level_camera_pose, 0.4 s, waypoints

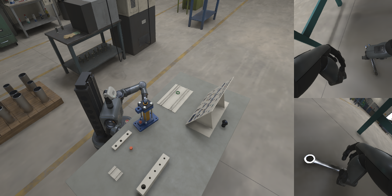R 20 1801 1006, 0 100 3, 48 -3 88, 17, tips 17 23 107, 26 69 109, 6 44 75, -13 40 66. L -5 1589 1126, -32 94 -9, -93 -34 -18, 0, tips 17 -40 107, 24 -51 109, 6 -45 64, -14 -43 56. Base. Camera 1839, -4 70 71, 100 6 0
R505950502500600503548497588017t500500500i500500500m500500500r500500500 L499897532468594491407466482000t500500500i500500500m500500500r500500500 B500500500

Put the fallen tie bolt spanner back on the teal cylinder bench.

R506958502500600503548497588017 Lt502491496i499508494
